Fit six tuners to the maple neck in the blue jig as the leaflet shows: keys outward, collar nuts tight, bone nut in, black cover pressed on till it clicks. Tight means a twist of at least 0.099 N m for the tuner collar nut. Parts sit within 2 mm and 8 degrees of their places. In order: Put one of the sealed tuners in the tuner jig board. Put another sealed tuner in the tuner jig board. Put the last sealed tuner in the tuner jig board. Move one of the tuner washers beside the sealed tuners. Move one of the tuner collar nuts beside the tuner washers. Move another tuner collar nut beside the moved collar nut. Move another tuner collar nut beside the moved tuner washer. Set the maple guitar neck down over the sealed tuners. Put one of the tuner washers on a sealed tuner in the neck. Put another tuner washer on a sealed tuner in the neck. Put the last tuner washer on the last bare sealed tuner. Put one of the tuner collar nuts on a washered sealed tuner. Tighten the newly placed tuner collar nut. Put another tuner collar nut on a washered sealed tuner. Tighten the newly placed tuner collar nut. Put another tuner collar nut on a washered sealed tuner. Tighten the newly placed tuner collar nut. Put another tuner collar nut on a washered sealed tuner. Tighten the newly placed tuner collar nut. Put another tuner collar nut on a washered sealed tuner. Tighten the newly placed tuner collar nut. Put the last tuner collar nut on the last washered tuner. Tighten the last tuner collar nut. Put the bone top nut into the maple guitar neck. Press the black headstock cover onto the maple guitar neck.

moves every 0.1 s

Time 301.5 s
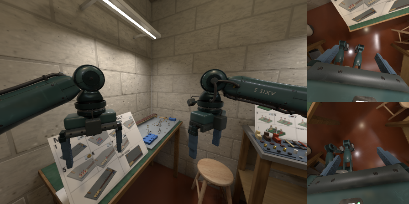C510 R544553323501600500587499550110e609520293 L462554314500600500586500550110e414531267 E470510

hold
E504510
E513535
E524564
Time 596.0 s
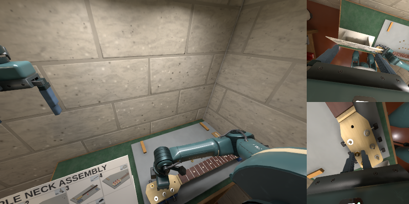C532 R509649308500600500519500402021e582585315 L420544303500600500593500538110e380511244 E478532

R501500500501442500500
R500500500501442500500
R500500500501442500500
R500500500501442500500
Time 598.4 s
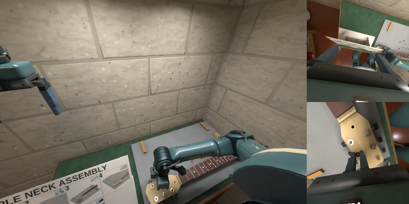C532 R509649308501600500498500400012e582585315 L420544303500600500593500538110e380511244 E478532

R499499500499555501500e503510491
R499499499499555501500
R499499499499556501500
R499499499499555501500
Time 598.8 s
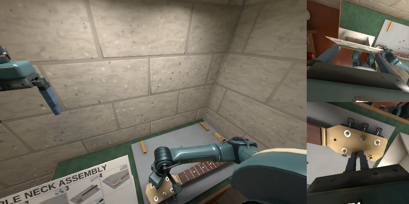C532 R509649308500600501427501432012e583590310 L420544303500600500593500538110e380511244 E478532

R498499499498555501500
R498499499498554501500
R498499499499546501500
R498499499499535501500
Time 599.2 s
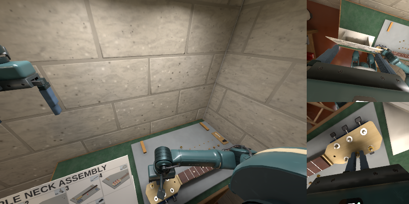C532 R509649308501600500400501495012e583596305 L420544303500600500593500538110e380511244 E478532

R497499499499520501500
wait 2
R497499499500500501500
hold
R500500500500500500500
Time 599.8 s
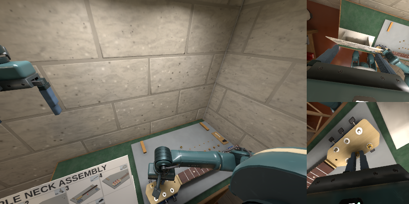C532 R509650308501600500400501507012e583597303 L420544303500600500593500538110e380511244 E478532

hold
hold
hold
R499500500500500500515
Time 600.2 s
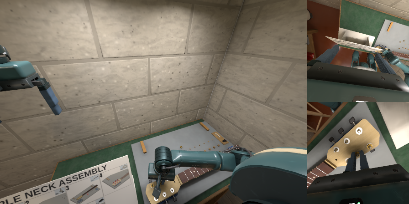C532 R509650309501600500400501507012e583597303 L420544303500600500593500538110e380511244 E478532

R499500500500500500510
hold
hold
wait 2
R499493500500499501500
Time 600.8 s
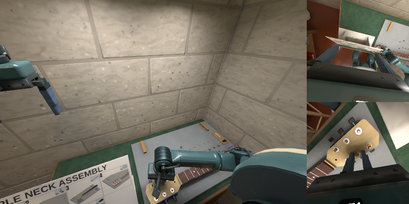C532 R509649309501600500400501507022e583597303 L420544303500600500593500538110e380511244 E478532

R499486500
R502480504500494500500
R507479510500488500500
R515482520500476500500
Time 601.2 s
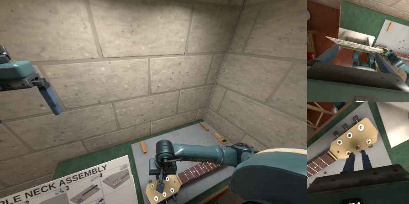C532 R511641311500600500400500494022e584594306 L420544303500600500593500538110e380511244 E478532

R522488528501466499500
R527493536501457499500
R530496540501451500500
R533498543501448500500
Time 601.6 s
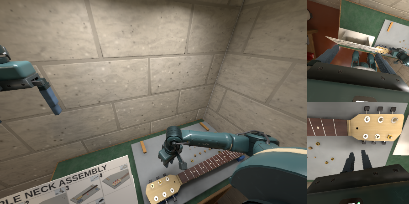C532 R522638326500600500423500436022e594582310 L420544303500600500593500538110e380511244 E478532

R533500543501447500500
R532503544501447499500
R531507543501448499500
R532510542501448499500
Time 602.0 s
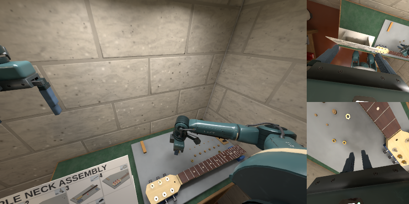C532 R536640344500600500487500401022e600572310 L420544303500600500593500538110e380511244 E478532

R532513542501448500500
R528517537501454500500
R523519532501461500500
R516521523501472499500
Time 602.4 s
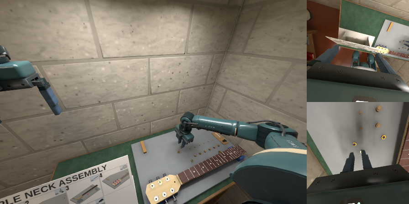C532 R547647359500600500546500411022e600571311 L420544303500600500593500538110e380511244 E478532

R511521515501481499500
R505518506501490500500
R502513502
hold
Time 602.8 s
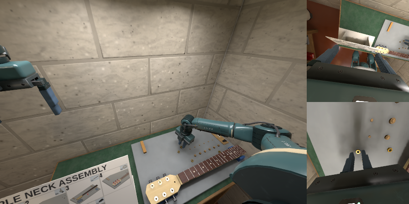C532 R549653361500600500557500418022e598573311 L420544303500600500593500538110e380511244 E478532

R499502500500500500500
hold
hold
R500500500500499500503
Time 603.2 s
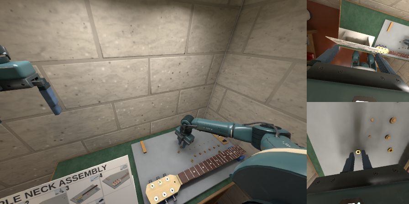C532 R549654361500600500557500418022e598573311 L420544303500600500593500538110e380511244 E478532

R500502500500493500500
R500504500500487500496
R500506500500484500500
R500506500500483499500
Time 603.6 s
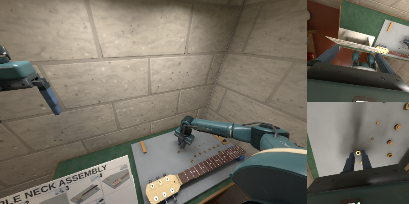C532 R549655361500600500571500429021e598573312 L420544303500600500593500538110e380511244 E478532

R500506500500486499500
R500506500500490500500
R500506500500495500500
R500506500
